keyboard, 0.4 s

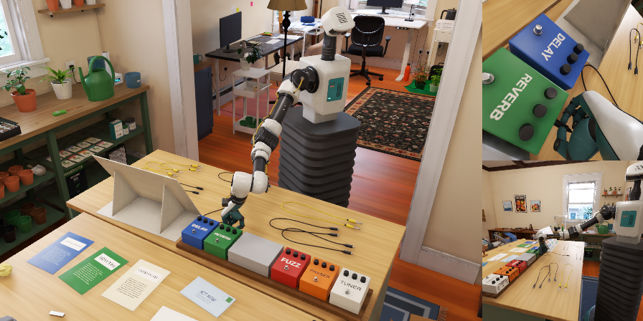R -15 1016 1288, 36 91 -21, -76 42 50, 0, tips 18 35 106, 19 56 108, 6 45 63, -10 43 56, -22 42 51. Base. Camera 1051, 0 48 88, 100 0 0

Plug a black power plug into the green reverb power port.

> a2 s3 x1
